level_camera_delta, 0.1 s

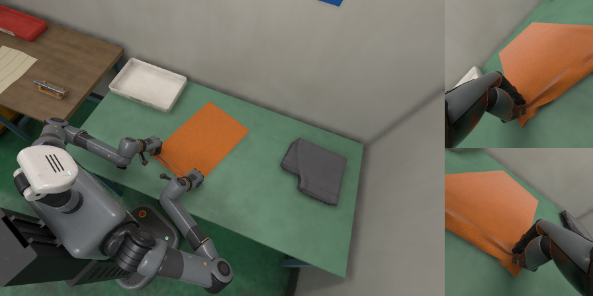R -57 1136 368, -1 100 0, 65 1 76, 0, tips 15 35 124, 24 51 125, 6 51 125, -13 47 121. L -248 1138 520, -1 100 0, -65 -1 -76, 0, tips 17 -36 124, 24 -53 126, 6 -52 125, -13 -48 121. Base. Camera 1162, 7 90 44, 100 -8 0

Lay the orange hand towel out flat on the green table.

R501499500499500501500t506530487i498480491m500490494r500500500 L500499501499500501500t503470486i498521491m500507496r500499500 B500500500
